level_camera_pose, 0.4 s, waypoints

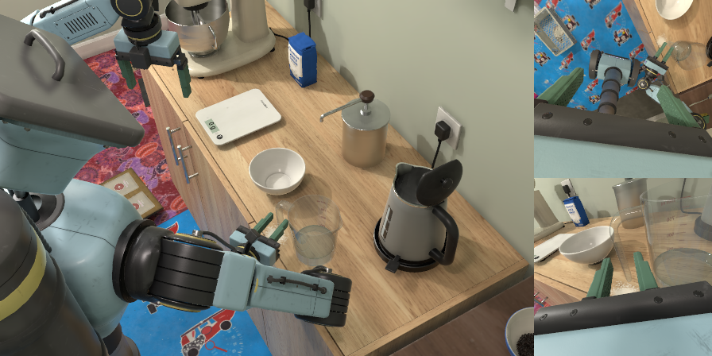R -63 1179 898, 53 13 84, 85 0 -53, 32. L -273 772 940, 0 100 0, 96 0 -30, 110. Camera 2056, -5 75 66, 100 7 0
R484795475553513584585500447032 L432693485500600500596500470110

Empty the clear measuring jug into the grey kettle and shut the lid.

R487795479553514584585500447032
